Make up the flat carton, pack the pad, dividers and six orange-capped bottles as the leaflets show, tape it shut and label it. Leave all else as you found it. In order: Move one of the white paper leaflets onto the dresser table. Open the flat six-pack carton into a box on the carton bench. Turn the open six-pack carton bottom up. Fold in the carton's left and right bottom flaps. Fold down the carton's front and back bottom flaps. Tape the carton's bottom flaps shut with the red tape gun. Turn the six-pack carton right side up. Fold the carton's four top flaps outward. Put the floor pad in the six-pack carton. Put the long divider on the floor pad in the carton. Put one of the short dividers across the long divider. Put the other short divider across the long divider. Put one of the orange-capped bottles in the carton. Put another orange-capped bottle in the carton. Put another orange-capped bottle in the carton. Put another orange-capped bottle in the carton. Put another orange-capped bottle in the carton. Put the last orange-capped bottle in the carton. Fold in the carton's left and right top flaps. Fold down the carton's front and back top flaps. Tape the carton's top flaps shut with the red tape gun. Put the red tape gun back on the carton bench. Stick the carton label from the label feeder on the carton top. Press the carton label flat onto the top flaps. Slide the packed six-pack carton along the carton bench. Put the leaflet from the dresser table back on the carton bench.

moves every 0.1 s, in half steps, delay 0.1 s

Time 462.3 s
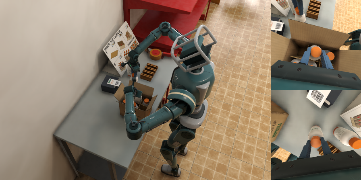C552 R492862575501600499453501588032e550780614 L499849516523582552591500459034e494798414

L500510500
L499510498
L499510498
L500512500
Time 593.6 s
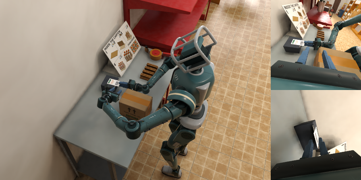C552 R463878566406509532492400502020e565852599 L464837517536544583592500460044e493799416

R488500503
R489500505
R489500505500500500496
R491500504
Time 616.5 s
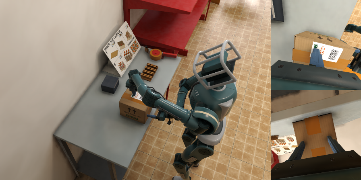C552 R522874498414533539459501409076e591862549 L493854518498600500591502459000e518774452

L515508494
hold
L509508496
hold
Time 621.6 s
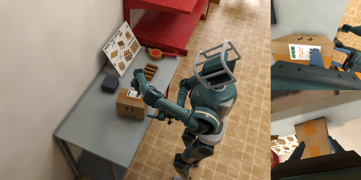C552 R522874498414533539459501409076e591862549 L501854520501600498591498459000e519774453

L470510510
L469508509
L466508508
L468508500
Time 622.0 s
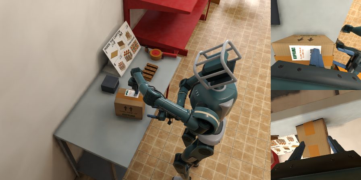C552 R522874498414533539459501409076e591862549 L496854522501600498591498459000e519777456

L474510489
L478508479
L480508472
L481510469498498501500
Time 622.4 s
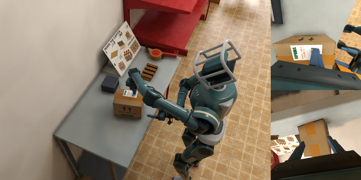C552 R522874498414533539459501409076e591862549 L493854520501600499591499458000e518777454

L482510468
L489510468
L497508471
L506508474
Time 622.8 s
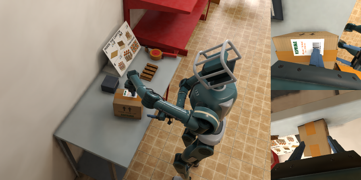C552 R522874498414533539459501409076e591862549 L491854516500600500591500459000e516776449

L517510478
L525508481
L528508484
L527508487
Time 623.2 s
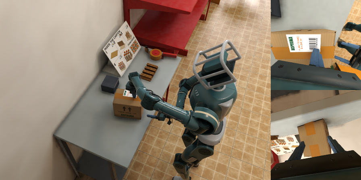C552 R522874498414533539459501409076e591862548 L494854512499600499591500459000e516773445

L528508488
L530508488
L531508487
L531508487
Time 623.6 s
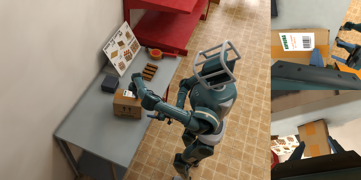C552 R522874498414533539459501409076e591862549 L498854511499600499591500460000e516772444

L530508488
L528508488
L530506488
L530508488
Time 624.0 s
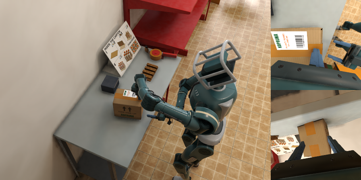C552 R522874498414533539459501409076e591862549 L504854508499600499591500460000e516769441

L526508489
L524508490
L520508492
L517508493
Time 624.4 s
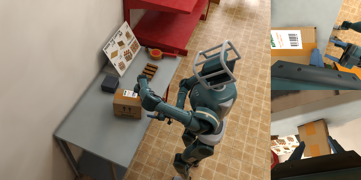C552 R522874498414533539459501409076e591862549 L507854507499600499591500459000e517768440

hold
hold
hold
L507492497
L506474498
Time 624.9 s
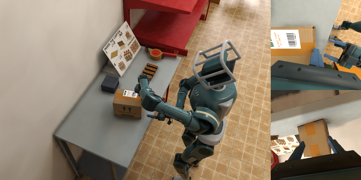C552 R522874498414533539459501409076e591862549 L509854506500600498591499459000e517767440

L497450497499502498500
L489442489498506496514
R497500503500498500500 L477452466494516496507
R492500508500496500500 L464466444491526495507
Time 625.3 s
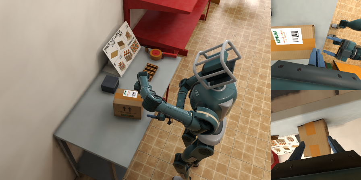C552 R522874498414533538459501409076e591862549 L507843503502600496589497454005e518764435

R489500511500494500500 L456474432489530494500
R488500514502492499500 L455478428489530494507e498496458
R487500516500488500500 L456478425489532494500
R485502517500488500500 L456478430490532496504
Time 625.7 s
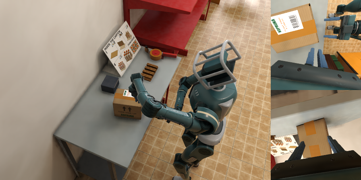C552 R519874501412533533465501406076e591860554 L497838488504599488576489436013e517764426

R484502518500488500500 L453482429488532496500
R485502517499488498500 L452484427487530495503
R486500519500488500500 L454488426487530495500
R486500519500488500500 L455488423487532495503e502500469
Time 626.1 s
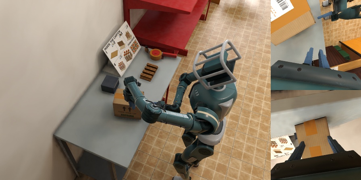C552 R516874504410534526472501404076e592858559 L489834475504598480561482423020e516764420

R486502519500488500500 L458490424489532494500
R485500517500488500500 L458490424490532496500
R484502513500492500500 L458492424490530496500
R484502509500494500500 L457492423487530495504
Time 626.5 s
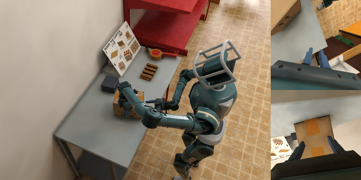C552 R513875508408534518481501402076e593854567 L478832457502596471539472412023e517766411

R487502505 L460494424487530495500e506500474
R489500505 L464496428490530496500
L478498457495518498500
L491500484497506499500
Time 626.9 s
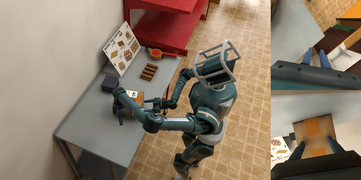C552 R510875509407534517482501402076e592853568 L471831444499594465521466409027e518766406

hold
R500500500
hold
hold
hold
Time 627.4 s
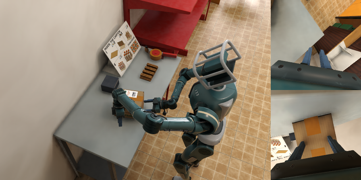C552 R510875509407534517482501402076e592853568 L471831443499593464520465409027e518766406

R502500499
hold
hold
hold
R484500502500502500500 L482498468495512498505
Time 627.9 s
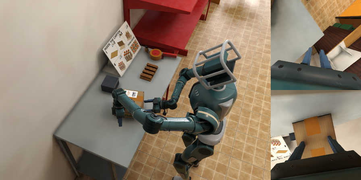C552 R511875509407534517482501402076e592853568 L471831443499593464520465409027e518766406

R470500506 L464498435491526495503
R463498509500504500500 L459498417490530496500e505518459
R463498509500504500500 L462498418490530496500
R463498509500504500500 L462500420490530496500
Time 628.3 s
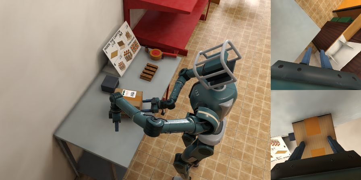C552 R506875510408534518481501402076e590852566 L465831430495591459504459409030e519769398

R463500511501504502500 L461500421490530496503
R463500511501504502500 L461502427490528496500e506522467
R465502510500504500500 L464502435490526496500
R465502510500504500500 L471502447492520497500
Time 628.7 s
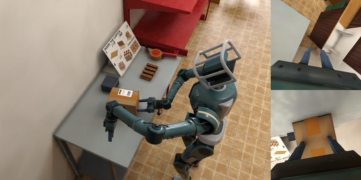C552 R500875511408534520479501402077e587852565 L458831416490589455485454413033e520772393

R464502513500506500500 L478500462495516498500
R462502514 L488500481
R462502514500506500500 L495500493497502499500
R464500513
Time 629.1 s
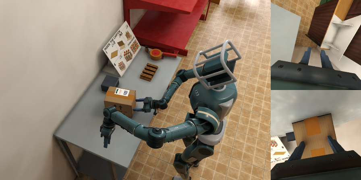C552 R492875512408534522477501403077e584850562 L453831408486587453474451417033e521773390

R466500512500504500500
R464500513500504500500
R463498511500506500500
R464500513
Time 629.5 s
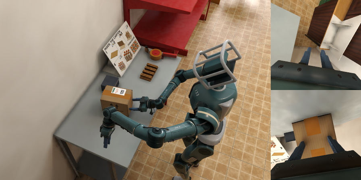C552 R486875514409534524475501403077e580849559 L453831408486587452474450417033e521773390

R466500512500504500500 L498500501
R478500509
hold
hold
